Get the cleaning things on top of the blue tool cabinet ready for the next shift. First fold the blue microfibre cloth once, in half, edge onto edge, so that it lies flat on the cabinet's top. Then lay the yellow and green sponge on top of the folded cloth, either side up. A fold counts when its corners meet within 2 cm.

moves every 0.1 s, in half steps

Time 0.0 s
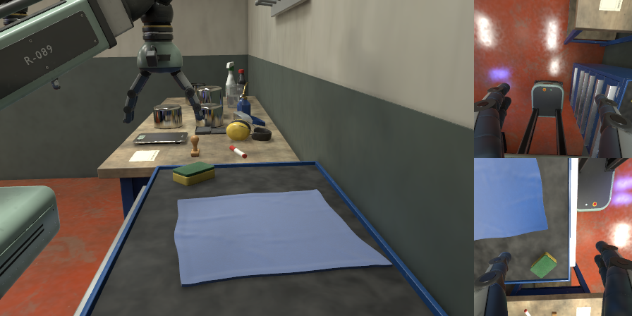C517 R465537450500600500400500495127t500425646i512574647m488574647e450486433 L363526510500600500600500505126t500575645i512426647m488426647e355474488

R498498500t500501500i500499500m500499500 L498498500
R511502492500506500500t500512500i500488500m500488500
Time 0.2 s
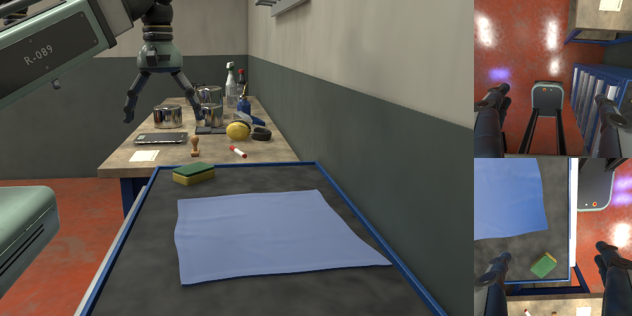C517 R465537450500600500400500495127t500425646i512573647m488573647e450486433 L363526510500600500600500505126t500575645i512426647m488426647e355474488

R530510477502514498500
R559520459502526498500t500511499i500489499m500489499
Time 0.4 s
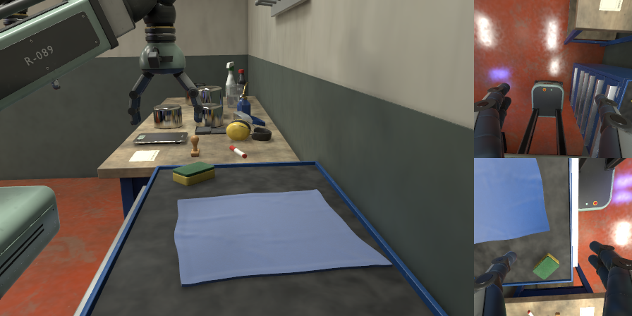C517 R467538449500600500400500498113t500434646i512564647m488564647e452487432 L363526510500600500600500505126t500575645i512426647m488426647e355474488

R581530445504536497500t500507499i500490499m500490499
R597536433504542497500t500506500i500489500m500489500
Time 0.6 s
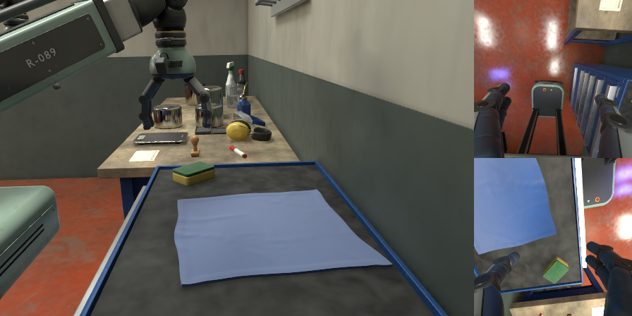C517 R473540445501600501400501507104t500439645i512559647m488559647e456489428 L363526510500600500600500505126t500575645i512426647m488426647e355474488

R604540430503546495500t500506500i500488500m500488500
R608540427501546496500t500506500i500488500m500488500
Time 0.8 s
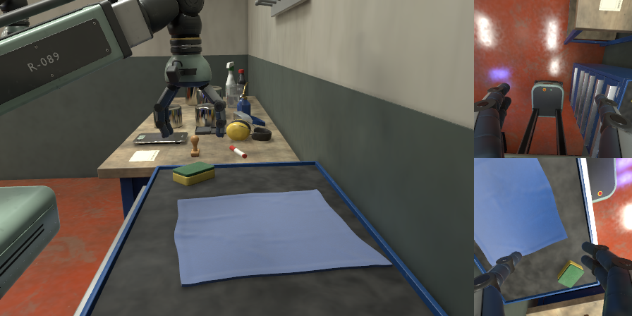C517 R481543440501600502402501519093t500442646i512552647m488552647e462491424 L363526510500600500600500505126t500575645i512426647m488426647e355474488

R608540427501548496500t500507500i500488500m500488500
R609540425503548495500t500508500i500488500m500488500
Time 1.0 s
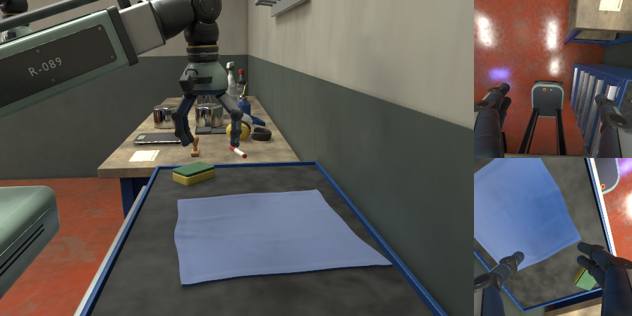C517 R492548433503600502406502535080t500447646i512544647m488544647e468494419 L363526510500600500600500505126t500575645i512426647m488426647e355474488

R607540425503548493500t500509500i500488500m500488500
R607540425503548493500t500509500i500488500m500488500
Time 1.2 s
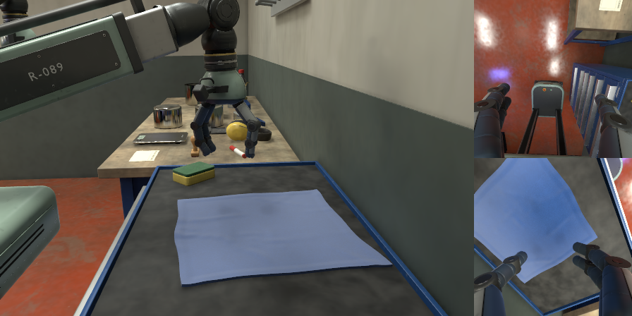C517 R498550428504600503410502544071t500451646i512538647m488538647e475496415 L363526510500600500600500505126t500575645i512426647m488426647e355474488

R607538425503548493500t500509500i500488500m500488500
R608538427503548495500t500509500i500489500m500489500
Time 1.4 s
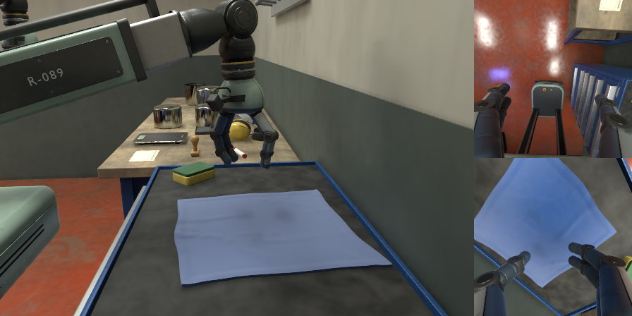C517 R507554422506600503417503555059t500456646i512532647m488532647e482499410 L363526510500600500600500505126t500575645i512426647m488426647e355474488

R608540427503548495500t500511500i500495500m500495500
R608540427501548496500t500512500i500495500m500495500
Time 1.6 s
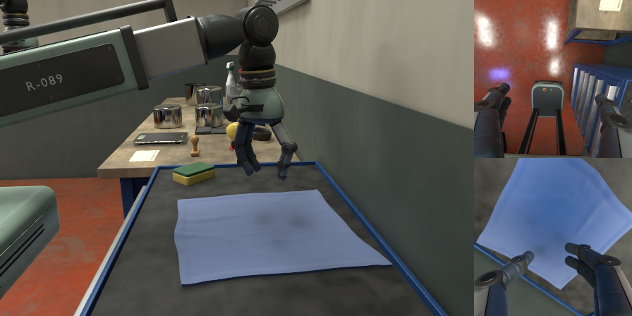C517 R518558415507600503427503568046t500464646i512526647m488526647e489501406 L363526510500600500600500505126t500575645i512426647m488426647e355474488

R607540425501548496500t500512500
R607538425501548494500t500503499i500497499m500497499
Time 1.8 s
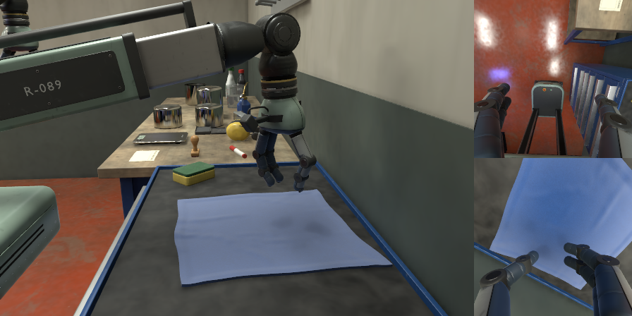C517 R527561409508600502437503578037t500471646i512524647m488524647e496504402 L363526510500600500600500505126t500575645i512426647m488426647e355474488

R607540425503548493500t500511497i500490497m500490497
R608540427503546493500t500504499i500497499m500497499
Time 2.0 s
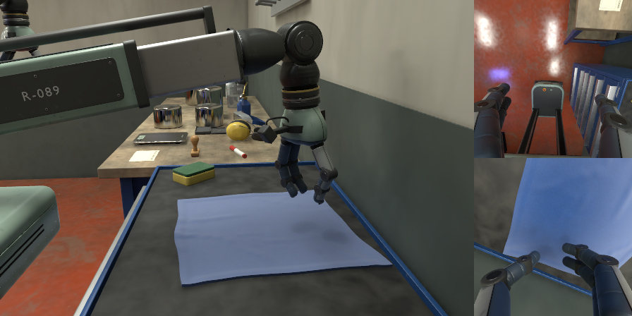C517 R536564403510599502448504585029t500474644i512520645m488520645e503506398 L363526510500600500600500505126t500575645i512426647m488426647e355474488

R608540427503546495500t500513497i500492498m500492498
R608538427503546495500t500498502i500504502m500504502
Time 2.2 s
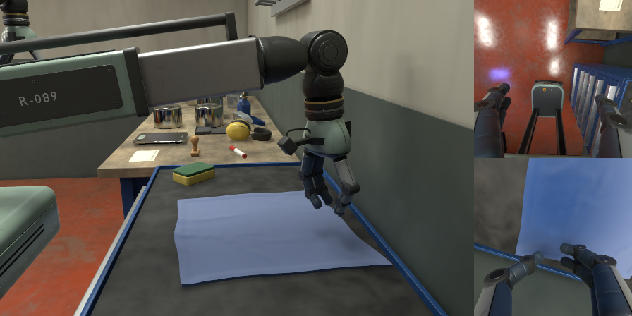C517 R544568397511599501459503591022t500479643i512518645m488518645e511509393 L363526510500600500600500505126t500575645i512426647m488426647e355474488

R608540427505548495500t500498502i500505502m500505502
R595534434505544495500
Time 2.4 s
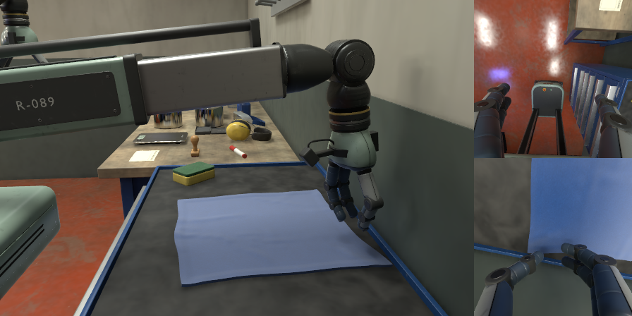C517 R553571392512599501471502596029t500476645i512522646m488522646e519512389 L363526510500600500600500505126t500575645i512426647m488426647e355474488

R577528445503536495500
R552518463501524496500
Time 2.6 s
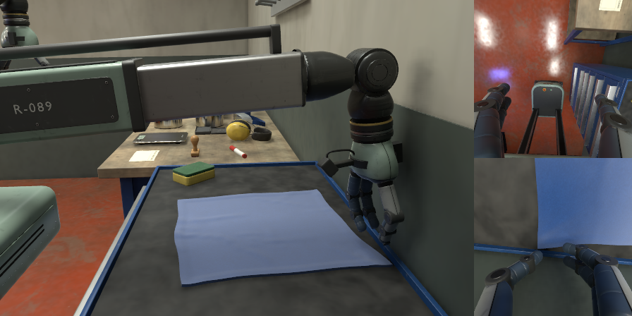C517 R558573388513599501479502598031t500475646i512523647m488523647e525514385 L363526510500600500600500505126t500575645i512426647m488426647e355474488

hold
hold
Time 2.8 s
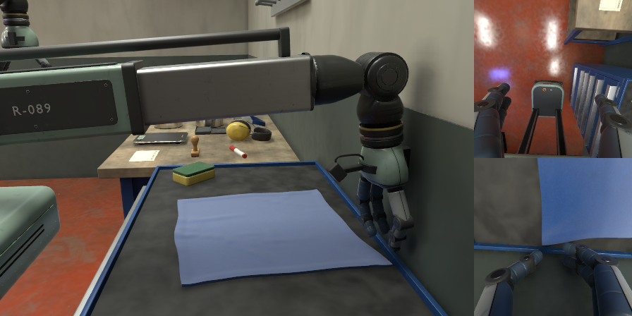C517 R562574386514599501484502599031t500475646i512523647m488523647e528515383 L363526510500600500600500505126t500575645i512426647m488426647e355474488

R502498498
hold
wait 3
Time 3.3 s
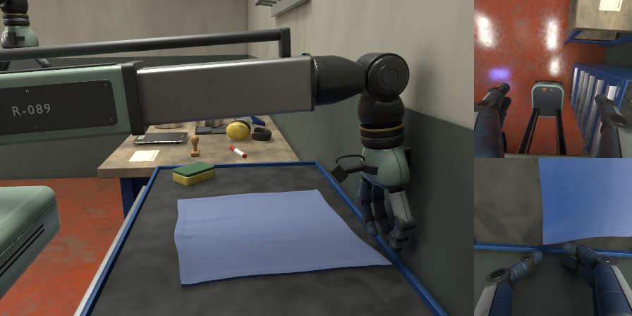C517 R562574386514599500484502599031t500475646i512523647m488523647e528515383 L363526510500600500600500505126t500575645i512426647m488426647e355474488

R496494503
hold
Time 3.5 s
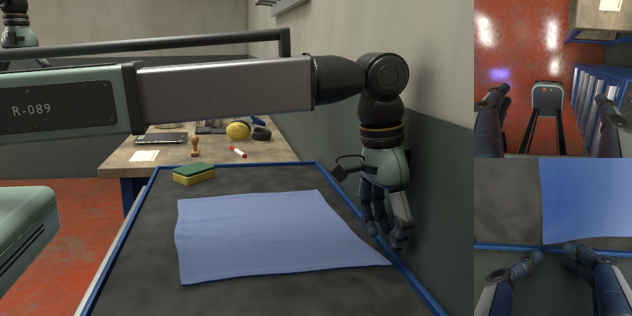C517 R562574386514599500484502599031t500475646i512523647m488523647e528515383 L363526510500600500600500505126t500575645i512426647m488426647e355474488

hold
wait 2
R496498501500500502500
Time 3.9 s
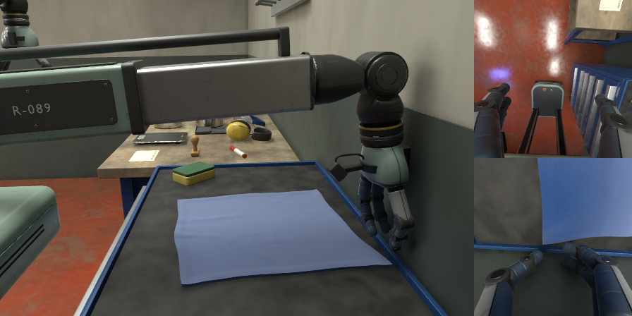C517 R562574386514599500484502599031t500475646i512523647m488523647e528515383 L363526510500600500600500505126t500575645i512426647m488426647e355474488

R492502502
R490506500501500504500
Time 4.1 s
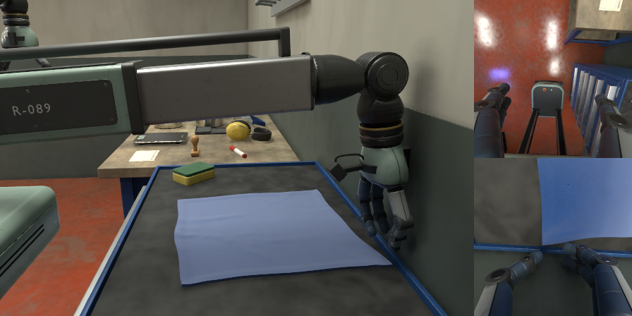C517 R561574386514599501484502599031t500475646i512523647m488523647e528515383 L363526510500600500600500505126t500575645i512426647m488426647e355474488

R488508500501500504500
R488508500501500506500
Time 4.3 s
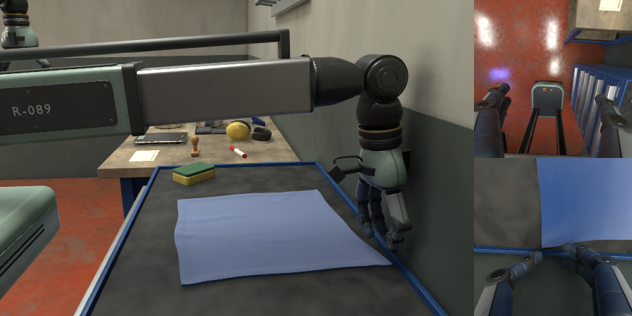C517 R560575386512599501484501599031t500475646i512523647m488523647e528516383 L363526510500600500600500505126t500575645i512426647m488426647e355474488

R488508502
R488510502501500506500
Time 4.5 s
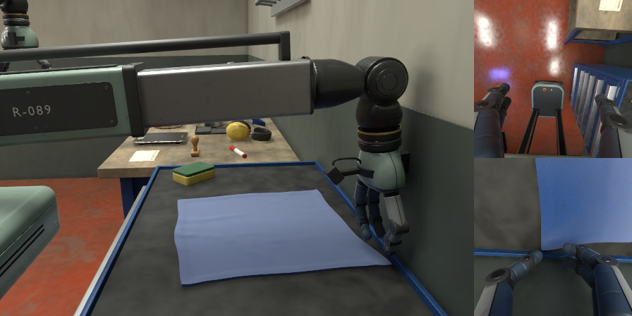C517 R560576386511599501484501599031t500475646i512523647m488523647e528516383 L363526510500600500600500505126t500575645i512426647m488426647e355474488

R488510502
R488510502499500504500
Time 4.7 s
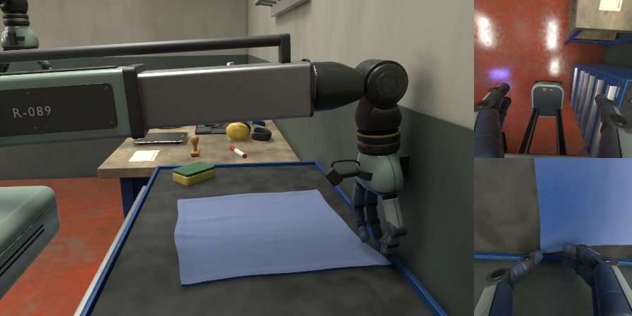C517 R559577386510600501484500599031t500475646i512523647m488523647e528517383 L363526510500600500600500505126t500575645i512426647m488426647e355474488

R488508500499500504500
R490508500499500504500
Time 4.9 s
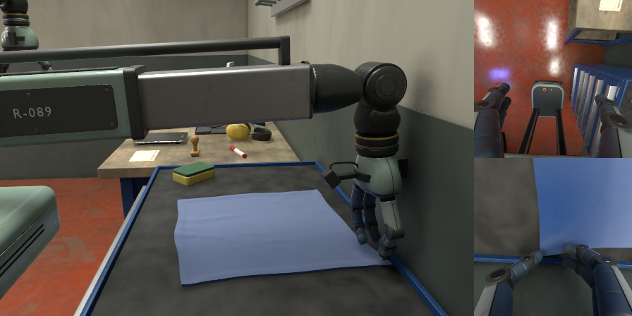C517 R558578386508600501484500599031t500475646i512523647m488523647e528518383 L363526510500600500600500505126t500575645i512426647m488426647e355474488

R492510502
R494510501
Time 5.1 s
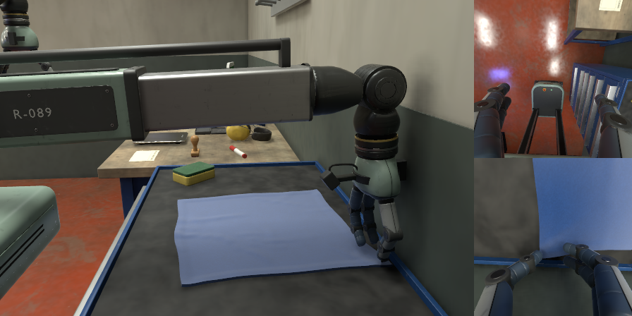C517 R558579386508600501484500599031t500475646i512523647m488523647e528519383 L363526510500600500600500505126t500575645i512426647m488426647e355474488

R496512501500500502500
R498512500
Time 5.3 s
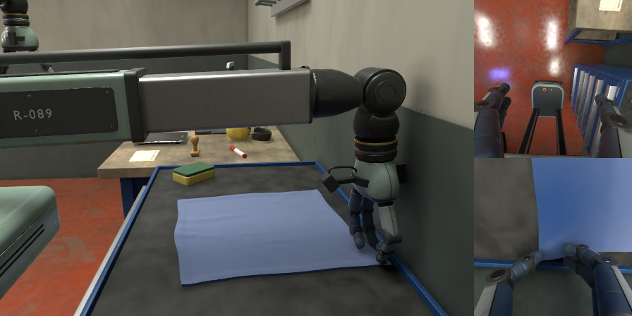C517 R557580386507600501484500599031t500475646i512523647m488523647e528519384 L363526510500600500600500505126t500575645i512426647m488426647e355474488

R498512500
R498510500
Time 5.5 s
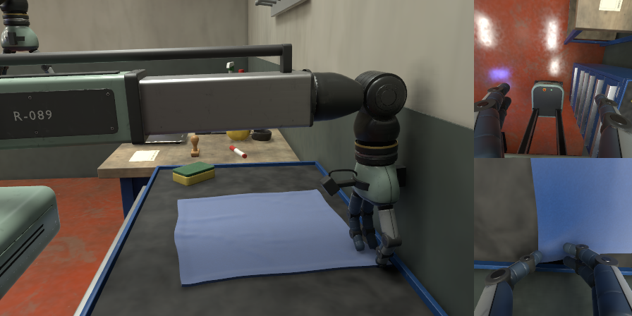C517 R557582386507600501484500599031t500475646i512523647m488523647e528520383 L363526510500600500600500505126t500575645i512426647m488426647e355474488

R498510500
R498512500
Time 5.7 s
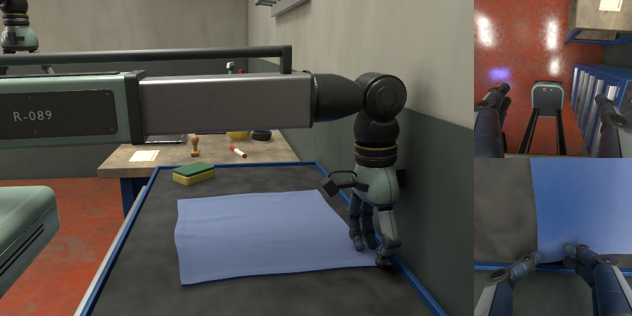C517 R557582386507600501484500599031t500475646i512523646m488523647e528521383 L363526510500600500600500505126t500575645i512426647m488426647e355474488

R498516500
R498496500
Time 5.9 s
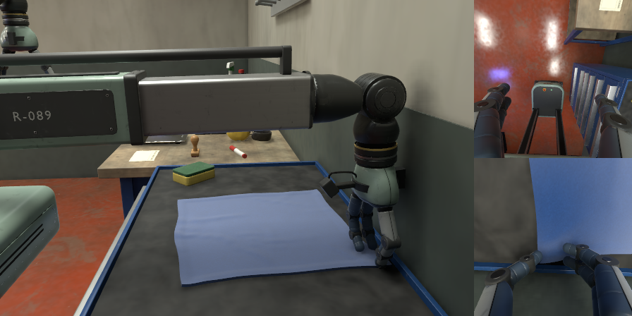C517 R557582386507600502484500599031t500475646i512523646m488523647e528521383 L363526510500600500600500505126t500575645i512426647m488426647e355474488

hold
Rt500500499
